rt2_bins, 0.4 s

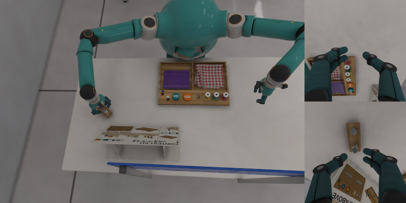R 508 -489 103, 0 0 -100, -77 64 0, 38, tips 0 -28 145, 12 27 147, -12 27 147. L 451 341 174, 0 0 -100, 100 -8 0, 36, tips 0 27 146, 12 -26 147, -12 -27 146. Base. Camera 884 -85 1216, -35 -10 -93, -5 99 -9

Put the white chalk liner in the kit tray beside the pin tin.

0 129 127 111 128 128 128 178 128 128 128 128 128 128 128 128 128 128 128 128 128 128 128 181 128 128 128 128 128 128 128 128 128 128 128 128
